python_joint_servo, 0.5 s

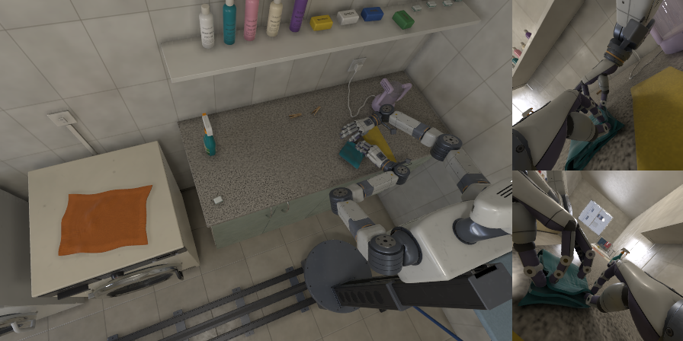R joints 70 26 -89 41 -22 77 74, 618 -98 35, -8 55 -83, -12 82 56, 44, tips 26 34 125, 20 50 122, 4 136 116, -15 132 110, -34 116 93. L joints 46 -8 -85 83 -26 -103 90, 532 -131 33, 54 14 -83, -80 -20 -56, 22, tips 25 -35 126, 21 -51 123, 4 -93 126, -12 -94 122, -28 -95 107. Torso joints 753. Base. Camera 123 729 1196, 37 -23 -90, -34 -94 10
right.servo_j([1.217, 0.445, -1.556, 0.710, -0.384, 1.341, 1.296])
right.gripper.move(0.044)
right.move_thumb(0.026, 0.034, 0.125)
right.move_index(0.020, 0.050, 0.122)
right.move_middle(0.004, 0.136, 0.116)
right.move_ring(-0.015, 0.132, 0.110)
right.move_little(-0.034, 0.116, 0.093)
left.servo_j([0.810, -0.148, -1.489, 1.450, -0.451, -1.792, 1.564])
left.gripper.move(0.022)
left.move_thumb(0.025, -0.035, 0.126)
left.move_index(0.021, -0.051, 0.123)
left.move_middle(0.004, -0.093, 0.126)
left.move_ring(-0.012, -0.094, 0.122)
left.move_little(-0.028, -0.095, 0.107)
torso.move(0.753)
base.move(0.000, 0.000, 0.000)

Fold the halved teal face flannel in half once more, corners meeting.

right.servo_j([1.217, 0.415, -1.558, 0.738, -0.388, 1.286, 1.316])
right.gripper.move(0.029)
right.move_thumb(0.025, 0.038, 0.124)
right.move_index(0.020, 0.045, 0.120)
right.move_little(-0.033, 0.117, 0.094)
left.servo_j([0.806, -0.068, -1.488, 1.545, -0.449, -1.804, 1.556])
left.gripper.move(0.007)
left.move_thumb(0.025, -0.038, 0.125)
left.move_index(0.020, -0.047, 0.122)
